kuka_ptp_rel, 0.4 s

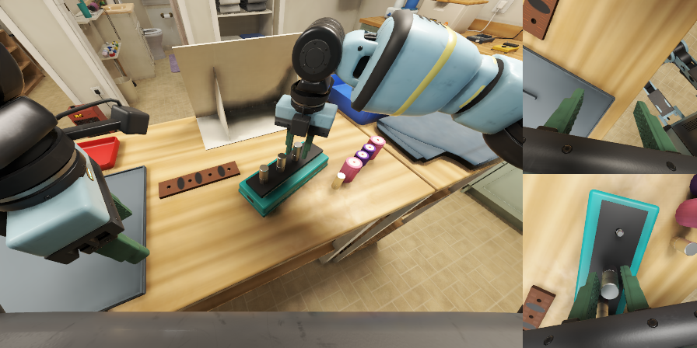R joints 130 24 -87 92 97 -96 -89, 531 -87 87, 0 0 -100, -39 -92 0, 29. L joints 151 51 -88 140 -60 91 42, 306 184 146, 0 0 -100, -75 -66 0, 66. Torso joints 327. Base. Head 0 51. Camera 216 0 382, 63 0 -77, 0 -100 0

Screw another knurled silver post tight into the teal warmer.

R: PTP_REL {A1 -0.85, A2 -0.01, A3 0.96, A4 0.11, A5 -0.56, A6 -0.81, A7 -44.51}
L: PTP_REL {A1 -0.14, A2 0.00, A3 -0.11, A4 0.09, A5 -0.17, A6 -0.10, A7 0.04}
SET_torso({t1 1.1})
